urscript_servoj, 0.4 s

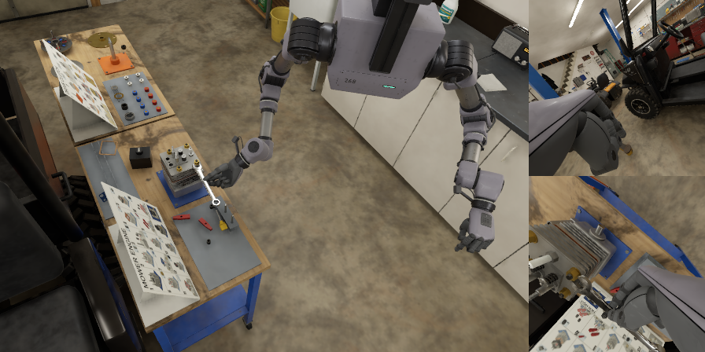R joints -39 14 100 -53 -49 -86, 236 -497 157, 61 -79 1, -7 -6 -100, 0, tips 16 42 124, 21 53 124, 5 51 125, -12 42 57, -28 40 51. L joints -24 41 123 23 -36 23, 436 359 270, 32 -14 -94, -94 9 -34, 0, tips 21 -44 80, 20 -47 125, 5 -44 74, -11 -40 66, -27 -37 60. Torso joints 671. Base. Camera 1048 -277 1256, -62 -1 -78, -12 99 9
servoj([-0.6832, 0.2515, 1.7400, -0.9260, -0.8615, -1.5075]) # right
rq_move(255) # right
set_thumb([0.016, 0.042, 0.124]) # right
set_index([0.021, 0.053, 0.124]) # right
set_middle([0.005, 0.051, 0.125]) # right
set_ring([-0.012, 0.042, 0.057]) # right
set_little([-0.028, 0.040, 0.051]) # right
servoj([-0.4269, 0.7162, 2.1498, 0.4051, -0.6234, 0.4050]) # left
rq_move(255) # left
set_thumb([0.021, -0.044, 0.080]) # left
set_index([0.020, -0.047, 0.125]) # left
set_middle([0.005, -0.044, 0.074]) # left
set_ring([-0.011, -0.040, 0.066]) # left
set_little([-0.027, -0.037, 0.060]) # left
set_torso([0.671])
set_base([0.000, 0.000, 0.0000])

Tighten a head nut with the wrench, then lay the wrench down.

servoj([-0.6955, 0.2577, 1.7437, -0.9293, -0.8591, -1.4942]) # right
set_thumb([0.017, 0.046, 0.123]) # right
set_index([0.021, 0.051, 0.124]) # right
set_middle([0.005, 0.047, 0.123]) # right
set_little([-0.028, 0.040, 0.052]) # right
servoj([-0.4270, 0.7149, 2.1502, 0.4052, -0.6241, 0.4040]) # left
set_thumb([0.021, -0.045, 0.081]) # left
set_index([0.021, -0.047, 0.125]) # left
set_base([0.000, 0.000, 0.0004])
